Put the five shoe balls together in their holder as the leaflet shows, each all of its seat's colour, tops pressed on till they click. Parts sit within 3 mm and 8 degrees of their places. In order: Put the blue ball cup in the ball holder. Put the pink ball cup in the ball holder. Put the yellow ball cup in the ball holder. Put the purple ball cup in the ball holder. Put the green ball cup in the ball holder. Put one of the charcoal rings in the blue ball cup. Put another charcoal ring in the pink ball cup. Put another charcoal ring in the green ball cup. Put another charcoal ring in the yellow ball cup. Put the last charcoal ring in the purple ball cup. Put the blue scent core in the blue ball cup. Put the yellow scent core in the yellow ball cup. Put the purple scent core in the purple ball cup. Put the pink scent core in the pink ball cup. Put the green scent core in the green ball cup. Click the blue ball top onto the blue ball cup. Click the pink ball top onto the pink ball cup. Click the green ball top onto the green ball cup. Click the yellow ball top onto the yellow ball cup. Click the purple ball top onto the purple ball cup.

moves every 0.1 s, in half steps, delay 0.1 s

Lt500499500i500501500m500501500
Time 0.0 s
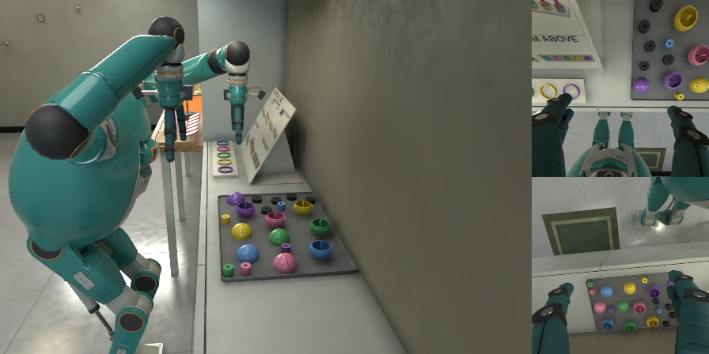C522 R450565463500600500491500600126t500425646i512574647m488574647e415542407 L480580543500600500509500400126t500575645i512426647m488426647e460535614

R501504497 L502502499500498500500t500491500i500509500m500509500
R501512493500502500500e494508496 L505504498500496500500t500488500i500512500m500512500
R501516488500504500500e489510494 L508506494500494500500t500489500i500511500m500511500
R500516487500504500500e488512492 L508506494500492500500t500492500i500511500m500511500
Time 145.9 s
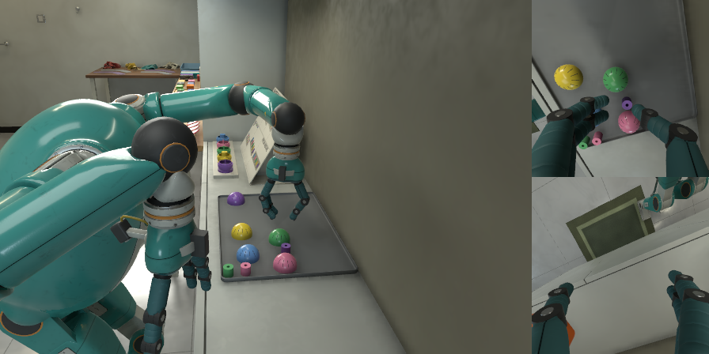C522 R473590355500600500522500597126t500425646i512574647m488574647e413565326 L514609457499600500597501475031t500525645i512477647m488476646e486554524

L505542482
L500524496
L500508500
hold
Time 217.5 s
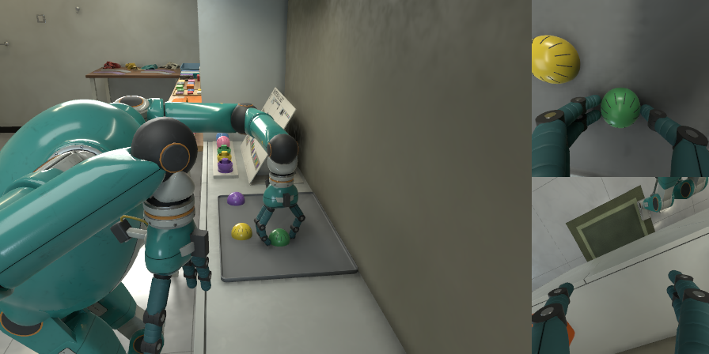C522 R473590355500600500522500597126t500425646i512574647m488574647e413565326 L512627468500600500594500535051t500534645i512466646m488466646e486568538

L501502502t500499500i500505500m500505500
Lt500497500i500502500m500502500
Lt500491498i500506499m500506499
L503500501t500484496i500510498m500510498
L503486503t500483496i500512498m500512498
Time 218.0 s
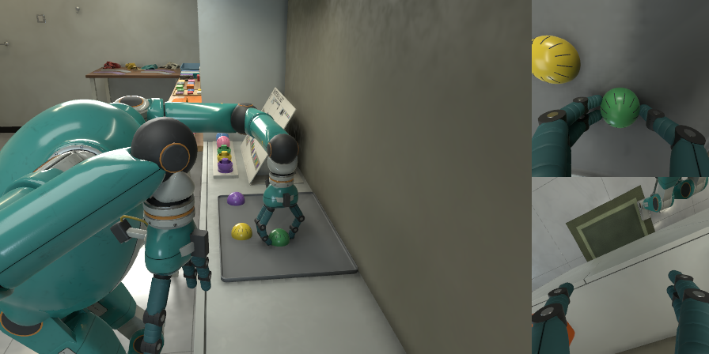C522 R473590355500600500522500597126t500425646i512574647m488574647e413565326 L512627468500600500594500535047t500532645i512468646m488468646e486568538

L501468502t500483496i500513497m500513497
L498454501i500514497m500514497
L496454502
L499472503
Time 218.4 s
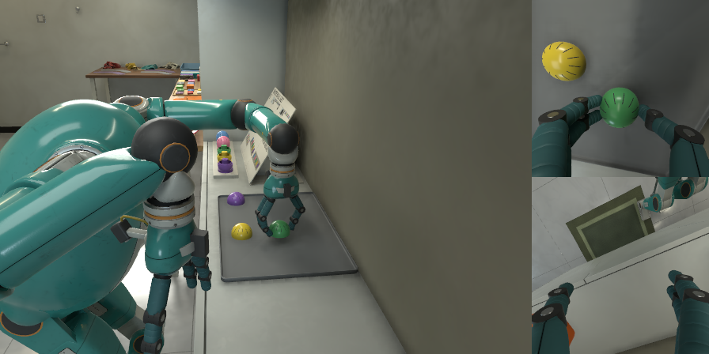C522 R473590355500600500522500597126t500425646i512574647m488574647e413565326 L512618469500600500594500535046t500531645i512468646m488468646e486563539

L500490500
hold
hold
L499476503
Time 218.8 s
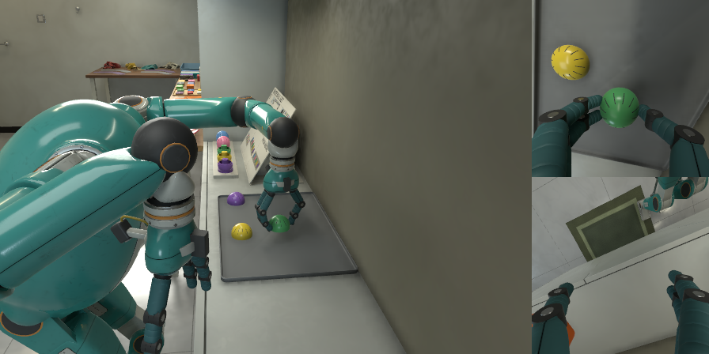C522 R473590355500600500522500597126t500425646i512574647m488574647e413565326 L512617469500600500594500535046t500531645i512468646m488468646e486563539

L496452511
L486448537
L475460566
L470476588
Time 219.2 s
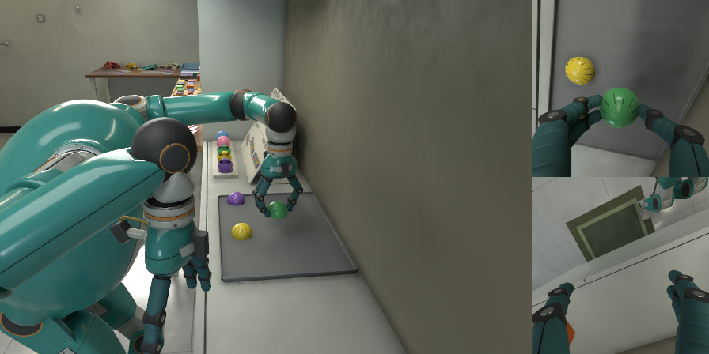C522 R473590355500600500522500597126t500425646i512574647m488574647e413565326 L509607477500600500594500535046t500531645i512468646m488468646e484558547

L468490598
L470498602
L470500602
L467498601
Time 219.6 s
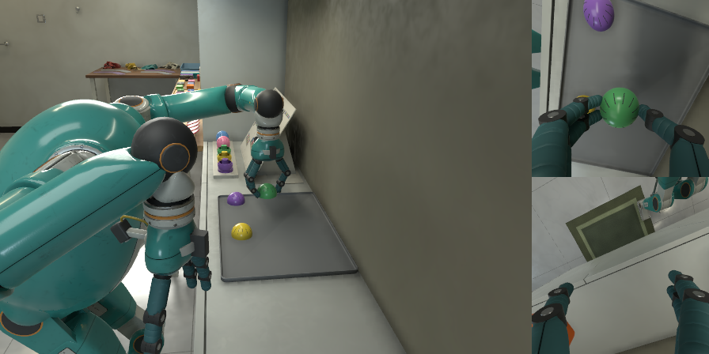C522 R473590355500600500522500597126t500425646i512574647m488574647e413565326 L502606499501600500594500535046t500531645i512468646m488468646e475558568

L464496600e435488585
L466494599
L468494598
L468498598
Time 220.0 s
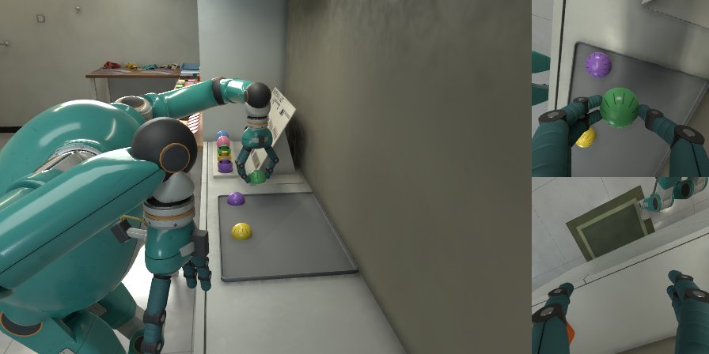C522 R473590355500600500522500597126t500425646i512574647m488574647e413565326 L494604521500600500594500535046t500531645i512468646m488468646e458555587

L467500601
L471498601
L473498600
L471500601
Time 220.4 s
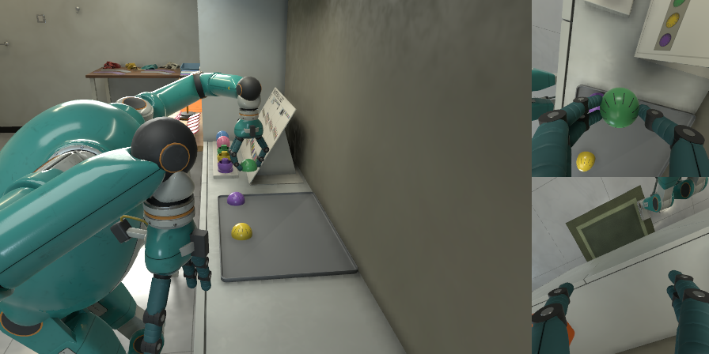C522 R473590355500600500522500597126t500425646i512574647m488574647e413565326 L487604544500600500594500535046t500531645i512468646m488468646e437553599

L470502602
L468502603
L468502603
L468504598
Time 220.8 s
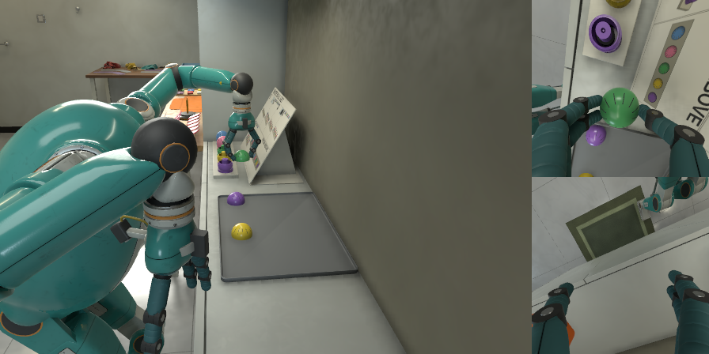C522 R473590355500600500522500597126t500425646i512574647m488574647e413565326 L480605567500600500594500535046t500531645i512468646m488468646e415546604

L466508595
L466506595
L465504597
L466502599e449482490
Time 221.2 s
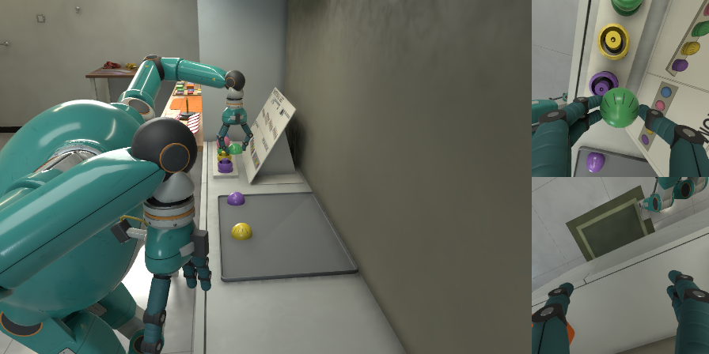C522 R473590355500600500522500597126t500425646i512574647m488574647e413565326 L473606588500600500594500535046t500531645i512468646m488468646e400540602

L468502603
L470504597
L470510588
L479516565
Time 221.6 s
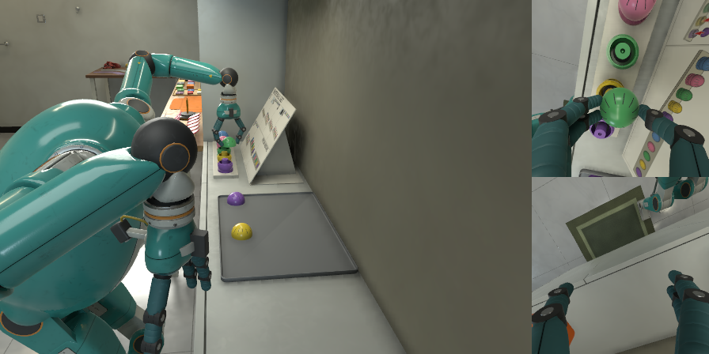C522 R473590355500600500522500597126t500425646i512574647m488574647e413565326 L466607610500600499594500535046t500531645i512468646m488468646e393537600

L485522540
L493514519
hold
hold
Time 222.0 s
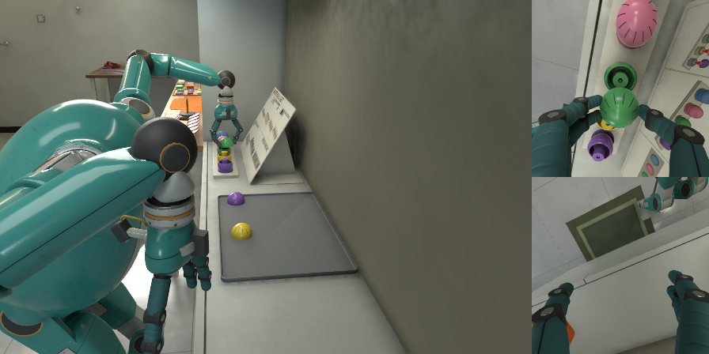C522 R473590355500600500522500597126t500425646i512574647m488574647e413565326 L464610615500600500594500535046t500531645i512468646m488468646e392537600

hold
hold
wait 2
L494500516
L487502530
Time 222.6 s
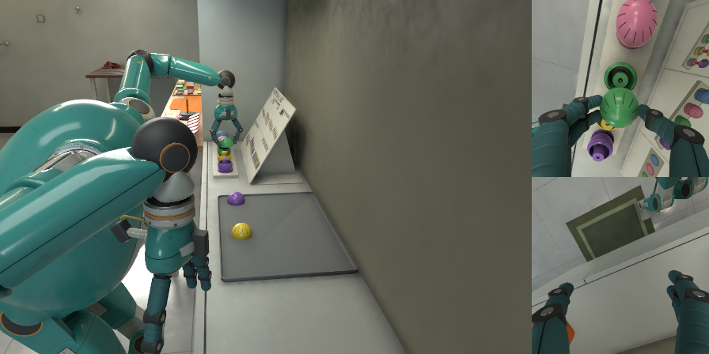C522 R473590355500600500522500597126t500425646i512574647m488574647e413565326 L464610615500600500594500535046t500531645i512468646m488468646e392537600

L485506533
L487512530
L491518519
L495520509
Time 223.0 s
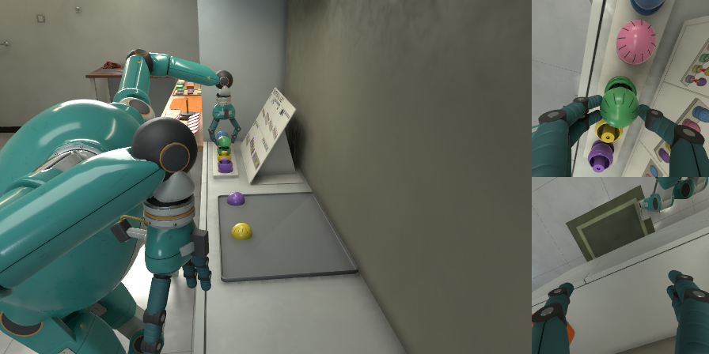C522 R473590355500600500522500597126t500425646i512574647m488574647e413565326 L461612622500600500594500535046t500531645i512468646m488468646e392537600

L498518505
L499516503
L501516502
L503514501
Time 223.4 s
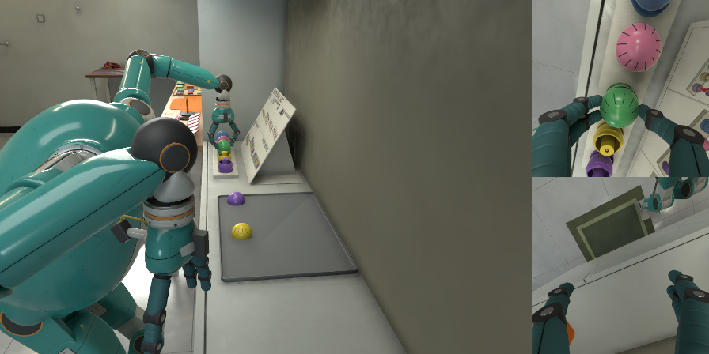C522 R473590355500600500522500597126t500425646i512574647m488574647e413565326 L460616623500600500594500535046t500531645i512468646m488468646e393537600

L500512500
L497510499
hold
hold
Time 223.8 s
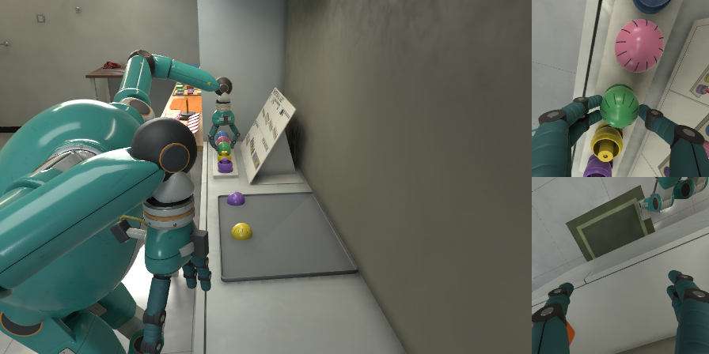C522 R473590355500600500522500597126t500425646i512574647m488574647e413565326 L461617623500600500594500535046t500532645i512469646m488469646e393537600

L498500501
L499490498
L499488498
L500490500
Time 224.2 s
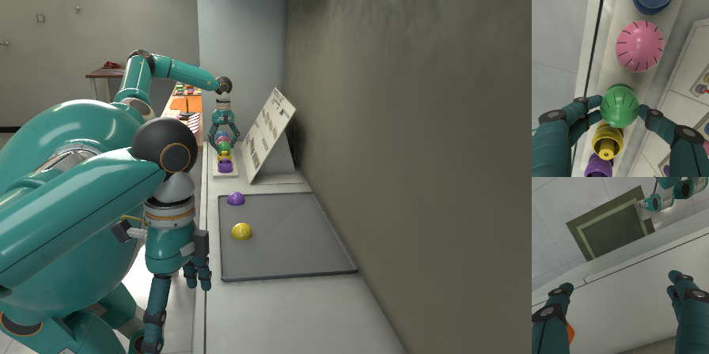C522 R473590355500600500522500597126t500425646i512574647m488574647e413565326 L460616623500600500594500535046t500532645i512469646m488469646e392537600

hold
hold
hold
L500508500t500492499i500507499m500507499
L500514500t500499500i500501500m500501500
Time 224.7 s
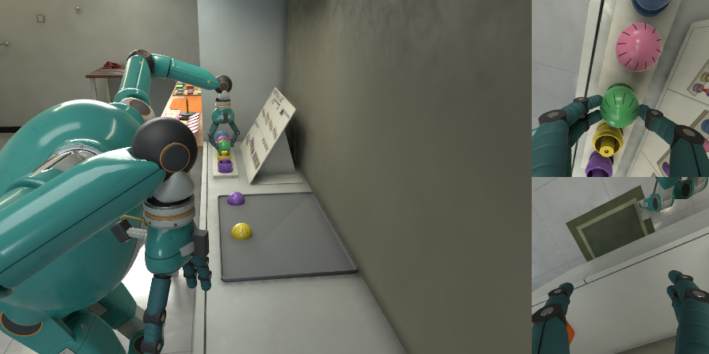C522 R473590355500600500522500597126t500425646i512574647m488574647e413565326 L460616623500600500594500535046t500532645i512469646m488469646e393537600

L500512500t500501500i500498500m500498500
L500506500t500502500i500497500m500497500
Lt500503500i500496500m500496500
L498500501t500507500i500493500m500493500
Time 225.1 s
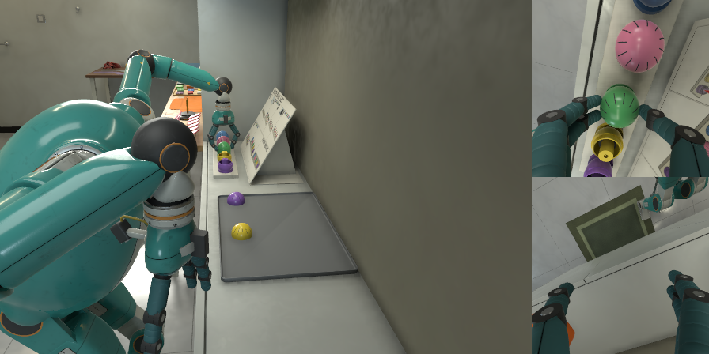C522 R473590355500600500522500597126t500425646i512574647m488574647e413565326 L460618623500600500594500535051t500534645i512466646m488466646e393537600

L498486501t500508500
L499468498t500505500i500496500m500496500
L500454487e486498498
L504448470
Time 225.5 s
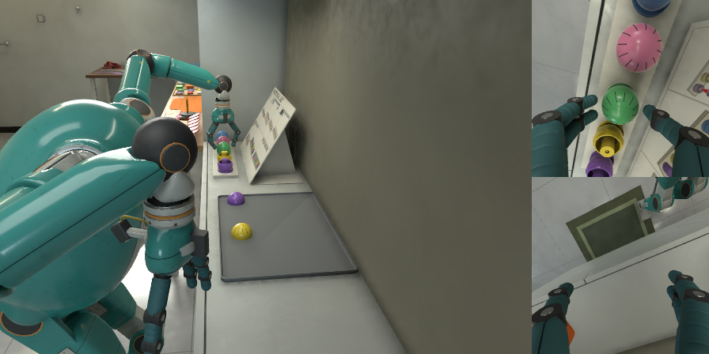C522 R473590355500600500522500597126t500425646i512574647m488574647e413565326 L460613623500600500594500535063t500541645i512460647m488460646e391536600

L511458438
L515474407
L519492397
L521504398
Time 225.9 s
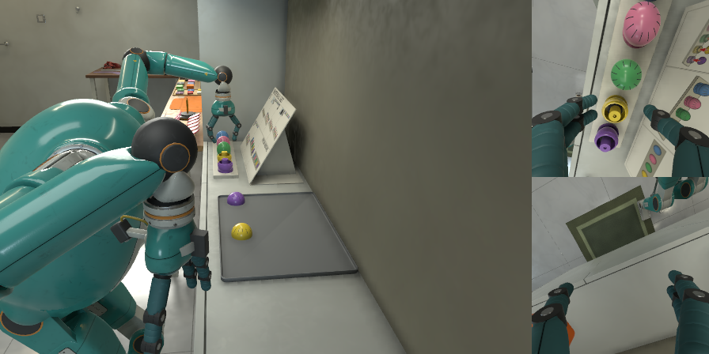C522 R473590355500600500522500597126t500425646i512574647m488574647e413565326 L463605607500600501594500535064t500541645i512460647m488460646e390535599

L524504399
L524500399
L521498396
L519500392
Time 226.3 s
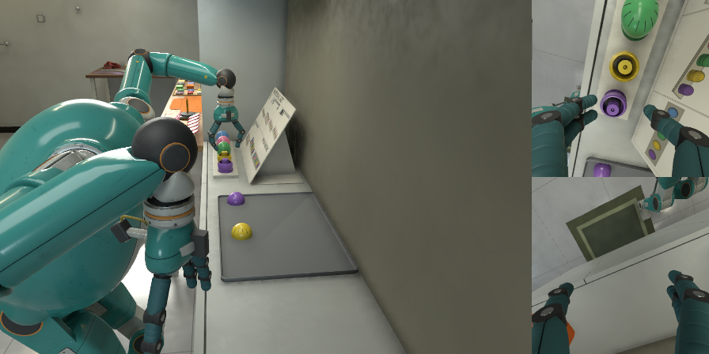C522 R473590355500600500522500597126t500425646i512574647m488574647e413565326 L468606584500600501594500535064t500541645i512460647m488460646e397538601

L520500394
L521500398
L520500400
L519498401e594536499
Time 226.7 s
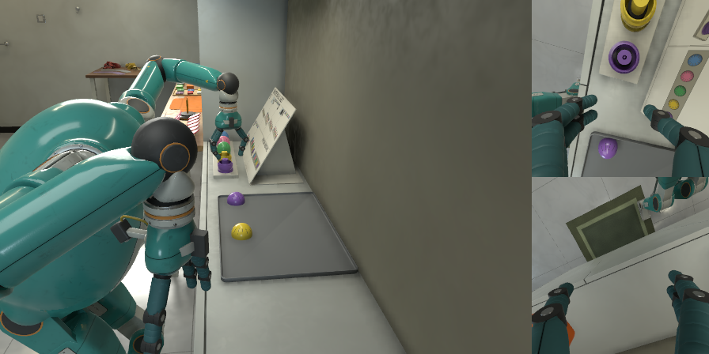C522 R473590355500600500522500597126t500425646i512574647m488574647e413565326 L472606561500600500594500535064t500541645i512460647m488460646e413545604

L519496397e605534489
L517498393e613530477
L518500395e614526465
L520500399
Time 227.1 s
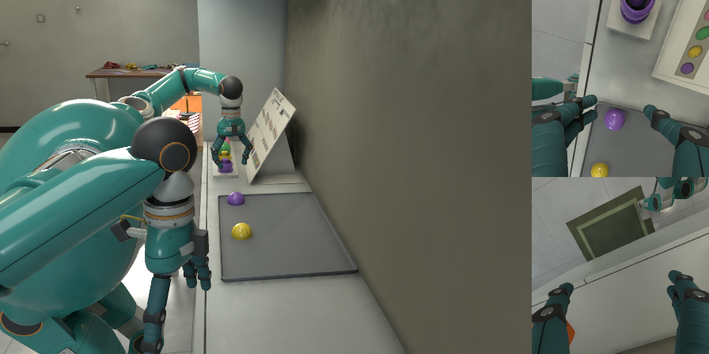C522 R473590355500600500522500597126t500425646i512574647m488574647e413565326 L476605538500600500594500534064t500541645i512460647m488460646e438552599

L519500401
L516502400
L517504398
L519504397
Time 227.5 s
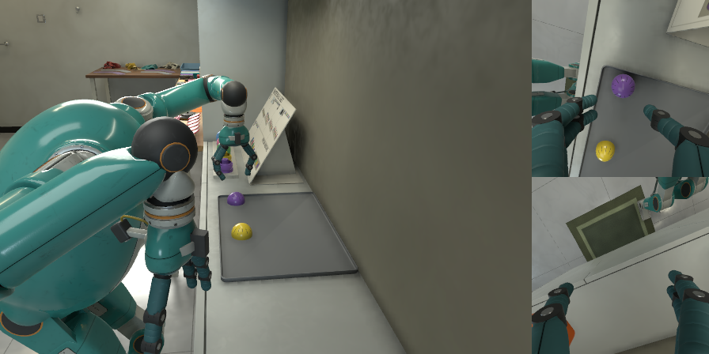C522 R473590355500600500522500597126t500425646i512574647m488574647e413565326 L480605516500600500594500535064t500541645i512460647m488460646e462556584

L520502399
L521500402e565496411
L520500400
L517504398
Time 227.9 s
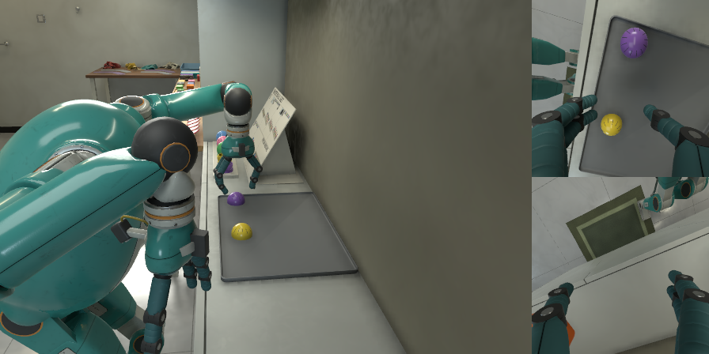C522 R473590355500600500522500597126t500425646i512574647m488574647e413565326 L485605493500600501594500535064t500541645i512460647m488460646e477557563

L515526412
L513546432
L507550462
L500542487
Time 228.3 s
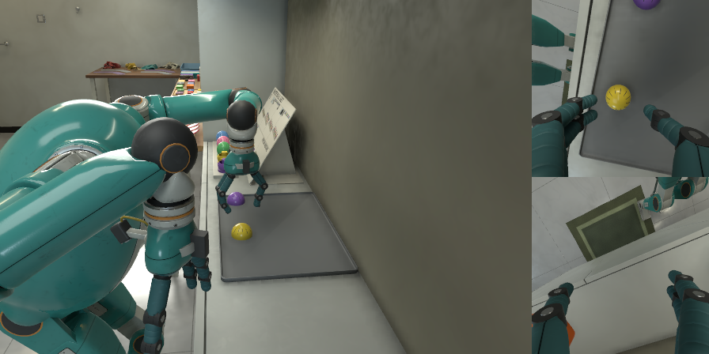C522 R473590355500600500522500597126t500425646i512574647m488574647e413565326 L488612475500600501594500535064t500541645i512460647m488460646e484561549

L499524498
hold
hold
hold
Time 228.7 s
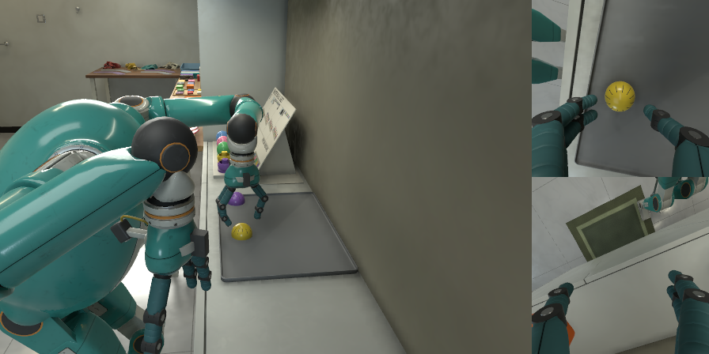C522 R473590355500600500522500597126t500425646i512574647m488574647e413565326 L488617475500600500594500535064t500541645i512460647m488460646e484563549

hold
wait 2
L501514502
L499530503
L498536501
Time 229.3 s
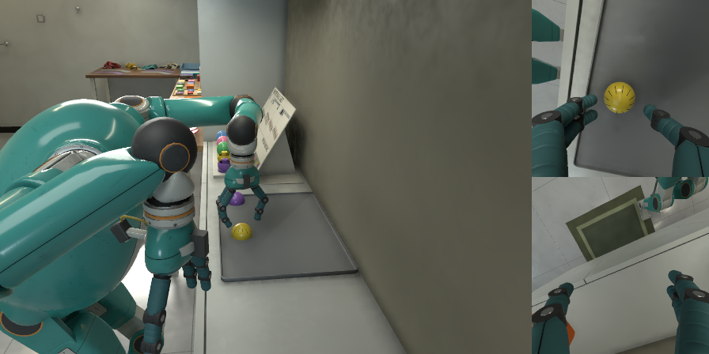C522 R473590355500600500522500597126t500425646i512574647m488574647e413565326 L488620475500600500594500535064t500541645i512460647m488460646e483565549

L499536498
L500528500
L501518502
L501510502
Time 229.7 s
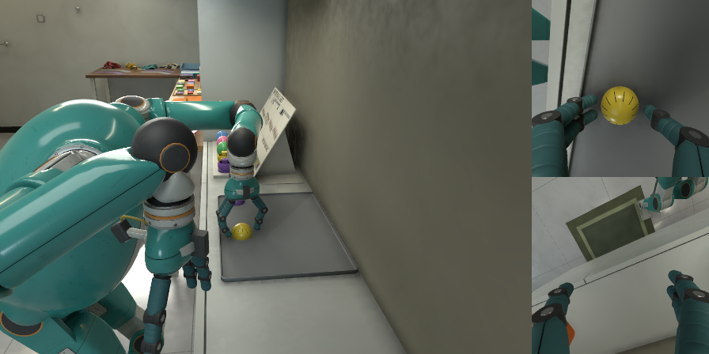C522 R473590355500600500522500597126t500425646i512574647m488574647e413565326 L487626475500600500594500535064t500541645i512460647m488460646e483569549

hold
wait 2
L500500500t500495500i500505500m500505500
L498502501
Lt500495500i500505500m500505500
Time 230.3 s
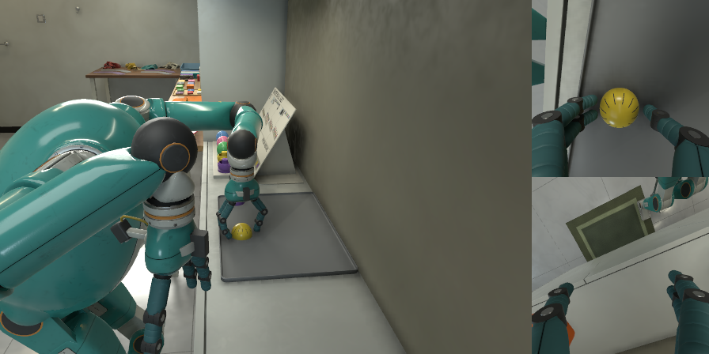C522 R473590355500600500522500597126t500425646i512574647m488574647e413565326 L487627475500600500594500535058t500538645i512463647m488463646e483569550

L500502500t500495500i500505500m500505500
Lt500495500i500505500m500505500
L500504500t500495500i500505500m500505500
L500502500t500500501i500505500m500500501
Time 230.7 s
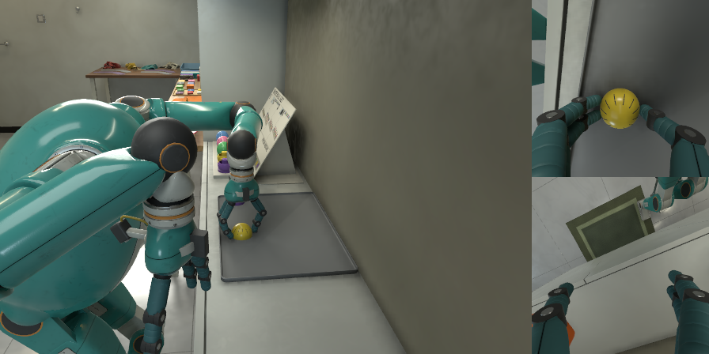C522 R473590355500600500522500597126t500425646i512574647m488574647e413565326 L487627475500600500594500535050t500534646i512468647m488467647e483569550

Lt500501500i500505500
Lt500496500i500501500m500502500
Lt500489498i500505499m500507499
L502490499t500482496i500509498m500512498
L502474499t500482495i500512497m500514497
L501460497t500482495i500514497m500515497
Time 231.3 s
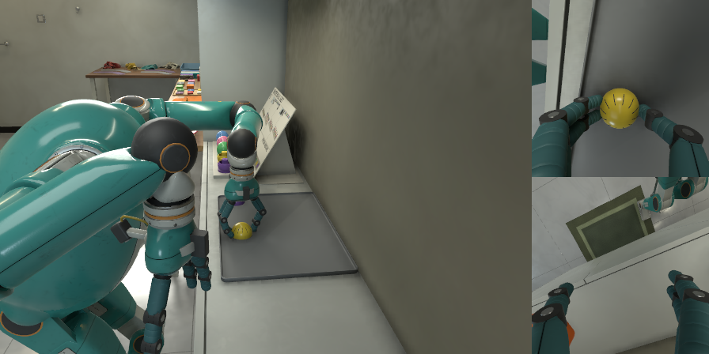C522 R473590355500600500522500597126t500425646i512574647m488574647e413565326 L487624475500600500594500535046t500531646i512469647m488467647e483568549

L499458498m500516496
L499474498
L500492500
hold
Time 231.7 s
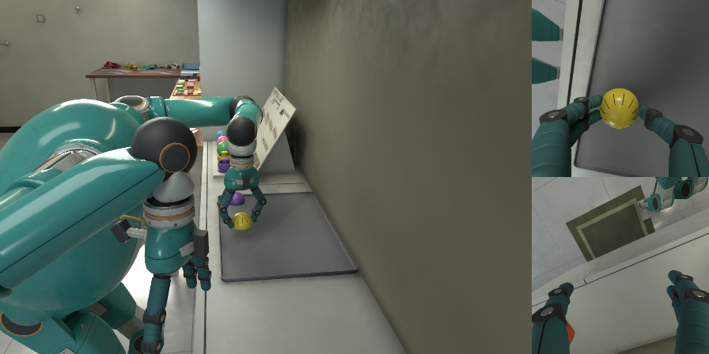C522 R473590355500600500522500597126t500425646i512574647m488574647e413565326 L487618475500600500594500535046t500531645i512469647m488468647e484564549

hold
L499474503
L497450512
L494444540
